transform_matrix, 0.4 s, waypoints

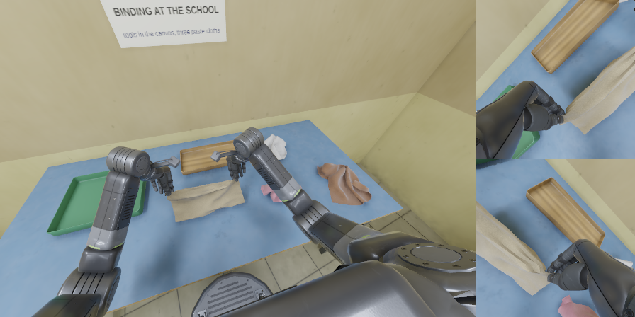R 458 -122 130, -28 -1 -96, 95 17 -28, 0, tips 15 40 126, 22 53 126, 4 51 126, -13 47 121, -27 48 109. L 456 134 143, -28 0 -96, -95 17 27, 0, tips 15 -40 126, 23 -50 126, 3 -49 126, -13 -47 122, -28 -49 109. Base. Camera 71 -22 663, 66 -19 -73, -27 -96 0
right matrix: -0.168 0.945 -0.279 0.458 0.985 0.174 -0.006 -0.122 0.043 -0.276 -0.960 0.130; gripper: 0.000; thumb: 0.015 0.040 0.126; index: 0.022 0.053 0.126; middle: 0.004 0.051 0.126; ring: -0.013 0.047 0.121; little: -0.027 0.048 0.109
left matrix: -0.162 -0.947 -0.278 0.456 -0.986 0.168 0.002 0.134 0.044 0.274 -0.961 0.143; gripper: 0.000; thumb: 0.015 -0.040 0.126; index: 0.023 -0.050 0.126; middle: 0.003 -0.049 0.126; ring: -0.013 -0.047 0.122; little: -0.028 -0.049 0.109
base: 0.000 0.000 0.000

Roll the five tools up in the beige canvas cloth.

right matrix: -0.168 0.941 -0.293 0.468 0.985 0.174 -0.006 -0.121 0.045 -0.290 -0.956 0.129; thumb: 0.017 0.059 0.119; index: 0.020 0.040 0.121; middle: 0.005 0.046 0.124; little: -0.027 0.049 0.109
left matrix: -0.162 -0.943 -0.292 0.466 -0.986 0.169 0.002 0.134 0.047 0.288 -0.957 0.143; thumb: 0.017 -0.061 0.119; index: 0.020 -0.040 0.122; middle: 0.004 -0.044 0.123; little: -0.027 -0.049 0.109
